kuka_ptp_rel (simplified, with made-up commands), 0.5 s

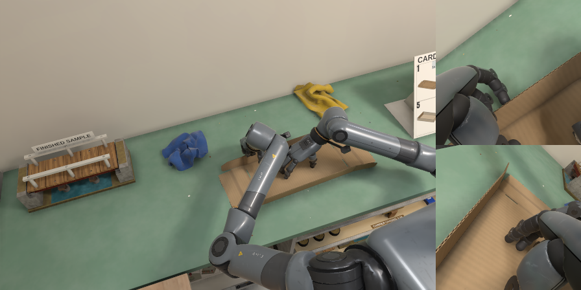R joints 36 33 -40 105 69 -72 -31, 517 -2 17, 2 2 -100, 8 100 3, 89, tips 17 -6 124, 28 99 125, 6 99 125, -17 99 121. L joints 39 37 -43 100 36 -82 51, 610 114 34, -18 -4 -98, -98 4 18, 29, tips 17 -15 108, 27 -77 109, 6 -44 75, -13 -40 66. Torso joints 654. Camera -50 464 1027, 60 -19 -77, -38 -92 -7

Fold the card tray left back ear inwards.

R: GRIP(73.9)
L: PTP_REL {A1 1.98, A2 0.53, A3 1.74, A4 -0.26, A5 2.13, A6 -1.93, A7 -1.26}
L: GRIP(29.1)
